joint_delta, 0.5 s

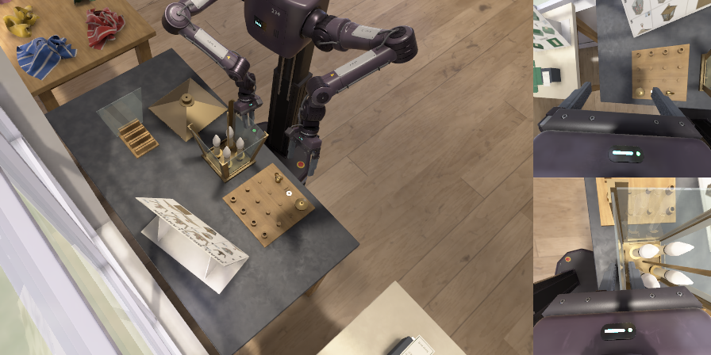R joints 87 6 -121 111 -44 -30 -75, 327 87 186, 21 31 -93, 97 -18 16, 22. L joints -3 120 -6 126 -55 -7 110, 450 426 397, 41 22 -88, -27 -90 -35, 110. Torso joints 943. Base. Camera 1183 762 1725, -40 -26 -88, -64 77 7

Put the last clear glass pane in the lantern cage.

R580544591595377557622511 L498501503500499500501500 B500500500
